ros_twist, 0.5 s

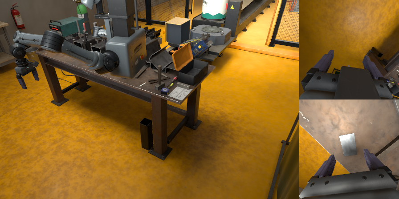R 323 -502 116, 0 0 -100, -67 -74 0, 88. L 459 456 447, 0 0 -100, 0 -100 0, 94. Base. Camera -671 1297 1116, 30 -76 -58, -94 -34 -4

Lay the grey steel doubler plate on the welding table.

right_twist: {linear: {x: 0.001, y: 0.000, z: 0.008}, angular: {x: 0.00, y: 0.00, z: 0.00}}
right_gripper: {position: 0.088}
left_twist: {linear: {x: 0.000, y: 0.000, z: 0.000}, angular: {x: 0.00, y: 0.00, z: 0.00}}
left_gripper: {position: 0.094}
cmd_vel: {linear: {x: 0.000, y: 0.000}, angular: {z: 0.000}}
